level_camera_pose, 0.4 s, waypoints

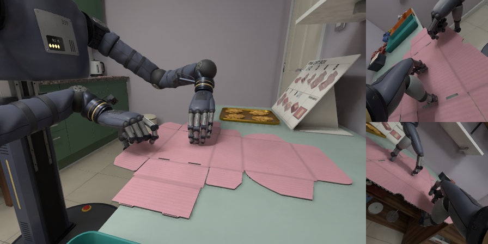R -101 205 455, 44 89 -12, 85 -46 -25, 28, tips 16 17 107, 16 76 108, 6 44 74, -10 40 66, -22 40 60. L 43 194 546, 1 100 -1, 22 1 98, 78, tips 15 0 125, 21 -93 125, 4 -92 125, -12 -94 122, -28 -95 107. Base. Camera 1011, 0 27 96, 100 -1 0
R475551364544589488585454475028t500500500i500500500m500500500r500500500l500500500 L511549387501600499522501598078t500500500i500500500m500500500r500500500l500500500 B500500500

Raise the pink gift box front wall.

R477544363540591489587459474027t500500499 L511550387501600500521500598079t500499500m499498502
